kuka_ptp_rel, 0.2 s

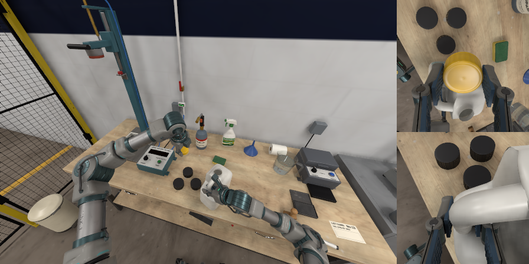R joints 48 37 -53 133 -136 72 28, 437 -8 1044, 50 60 -63, 77 -64 0, 22. L joints 108 31 -77 94 -90 101 125, 527 117 1242, 32 -3 -95, 83 -48 30, 46. Torso joints 405. Base. Camera 83 9 1719, 77 6 -63, 8 -100 0

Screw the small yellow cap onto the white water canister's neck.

R: PTP_REL {A1 -0.03, A2 -0.03, A3 -0.05, A4 -0.05, A5 -0.05, A6 -0.03, A7 -0.01}
R: GRIP(0.0)
L: PTP_REL {A1 1.50, A2 -5.63, A3 -2.23, A4 -3.85, A5 3.08, A6 0.22, A7 9.81}
L: GRIP(36.4)
